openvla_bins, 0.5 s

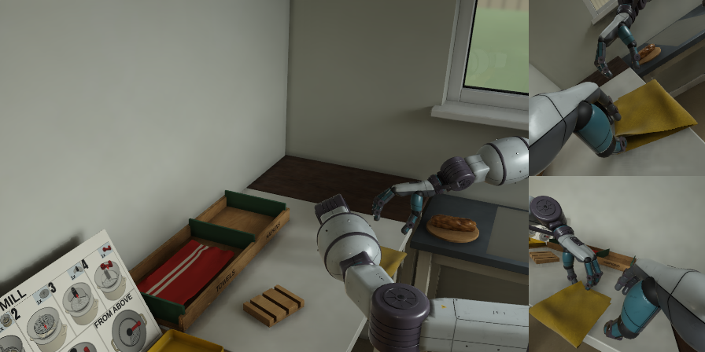R 401 144 1868, -41 90 11, -89 -43 17, 73, tips 21 12 153, 30 105 155, 6 105 154. L 261 230 1795, 5 84 54, -39 51 -77, 37, tips 22 -28 153, 30 -85 155, 6 -86 154. Base. Camera 1803, 1 -91 -41

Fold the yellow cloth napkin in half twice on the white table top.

128 128 128 128 128 128 157 128 128 128 128 128 128 128 128 128 126 131 123 128 128 128 44 128 123 128 128 136 128 128 134 128 128 128 128
